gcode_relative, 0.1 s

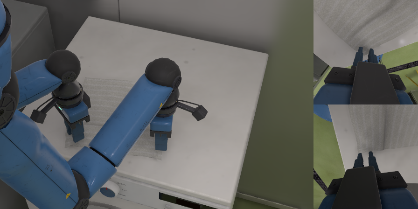R 459 -351 891, 0 0 -100, 97 22 0, 20. L 421 -136 885, 0 0 -100, -60 -80 0, 20. Camera -246 -562 1820, 65 21 -73, 31 -95 1

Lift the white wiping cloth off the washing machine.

T2 G91 G1 X-1.1 Y0.0 Z0.3 A0.0 B0.0 C-3.8 S19.6
